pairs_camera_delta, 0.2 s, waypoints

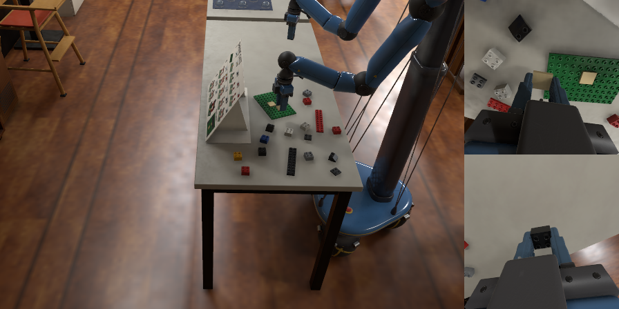R 311 -632 2297, -4 73 68, 34 -63 70, 30. L 216 -215 1910, -3 74 67, -31 -64 70, 31. Base. Camera 1203, 4 -74 -67

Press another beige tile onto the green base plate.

R: position x=+0 y=+0 z=+0 grip=-30 | L: position x=+6 y=-24 z=+38 rotation rx=+0.5 ry=-2.4 rz=-1.8 grip=-31
